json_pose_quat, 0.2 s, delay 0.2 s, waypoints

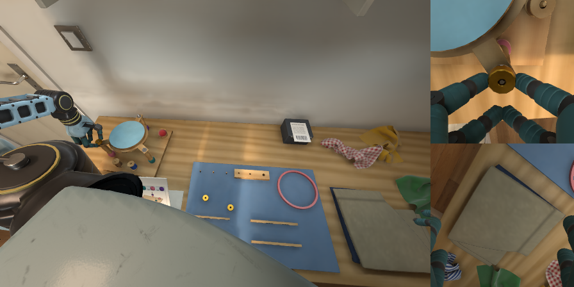R 378 -439 283, 0 0 -100, 50 87 0, 112, tips 19 -66 131, 19 66 131, -19 66 131, -19 -66 131. L 200 665 141, -4 8 -100, -94 -34 1, 20, tips 19 17 130, 19 -19 131, -19 -5 130, -19 6 130. Base. Head 29 57. Camera 112 35 711, 47 26 -84, 48 -88 0
{"right": {"position": [0.378, -0.439, 0.283], "rotation": [0.002, 0.257, 0.966, 0.002], "gripper": 0.112, "thumb": [0.019, -0.066, 0.131], "index": [0.019, 0.066, 0.131], "middle": [-0.019, 0.066, 0.131], "ring": [-0.019, -0.066, 0.131]}, "left": {"position": [0.200, 0.665, 0.141], "rotation": [0.023, -0.817, 0.575, 0.038], "gripper": 0.020, "thumb": [0.019, 0.017, 0.130], "index": [0.019, -0.019, 0.131], "middle": [-0.019, -0.005, 0.130], "ring": [-0.019, 0.006, 0.130]}, "base": [0.000, 0.000, 0.000], "head": [0.500, 1.000]}

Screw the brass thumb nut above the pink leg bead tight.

{"right": {"position": [0.377, -0.439, 0.283], "rotation": [0.001, 0.256, 0.967, 0.003]}, "left": {"position": [0.213, 0.664, 0.142], "rotation": [0.033, -0.586, 0.809, 0.029], "gripper": 0.005, "thumb": [0.019, 0.009, 0.127], "index": [0.019, -0.004, 0.125], "middle": [-0.019, 0.008, 0.124], "ring": [-0.019, -0.007, 0.124]}, "head": [0.499, 0.998]}
